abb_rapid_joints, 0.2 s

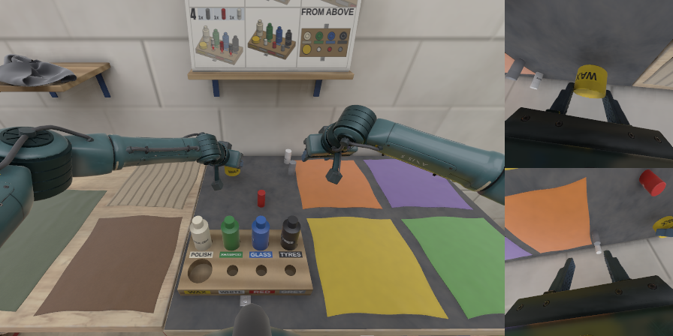R joints 77 42 -78 98 -129 70 -127, 606 -181 1007, 61 6 -79, -9 100 0, 54. L joints 88 18 -113 67 57 -34 59, 692 68 924, 68 -21 -71, 30 95 0, 53. Torso joints 425. Base. Head 0 39. Camera 115 0 1364, 78 0 -63, 0 -100 0
T_ROB_R: MoveAbsJ [77.0,42.3,-77.7,97.9,-128.6,70.2,-126.8], vmax, fine, tool0;
T_ROB_R: g_MoveTo 54.3;
T_ROB_L: MoveAbsJ [88.0,17.7,-113.0,67.1,56.8,-33.9,58.5], vmax, fine, tool0;
T_ROB_L: g_MoveTo 52.8;
Set_torso [425.2];
Set_base [0.0,0.0,0.0];
Set_head [-0.1,39.0];

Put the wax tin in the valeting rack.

T_ROB_R: MoveAbsJ [77.1,42.3,-77.7,98.0,-128.5,70.4,-126.8], vmax, fine, tool0;
T_ROB_L: MoveAbsJ [90.5,25.3,-114.1,78.7,53.4,-34.3,60.9], vmax, fine, tool0;
T_ROB_L: g_MoveTo 42.9;
Set_torso [424.1];
Set_base [0.1,0.0,0.0];
